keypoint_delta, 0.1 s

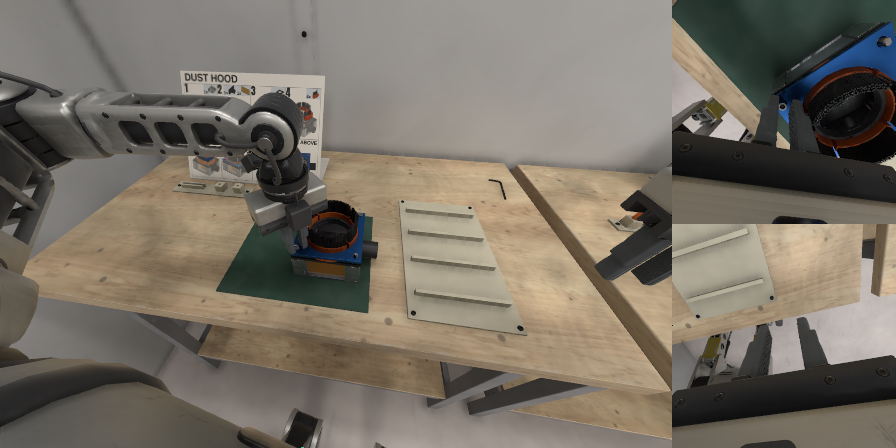R 348 225 148, 0 100 0, 99 0 -16, 30. L -72 314 264, 0 100 0, 83 0 55, 13. Base. Head 17 45. Camera 404, 0 71 71, 100 0 0

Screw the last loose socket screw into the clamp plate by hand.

R500500500 L500500500489500510512500489 B500500500
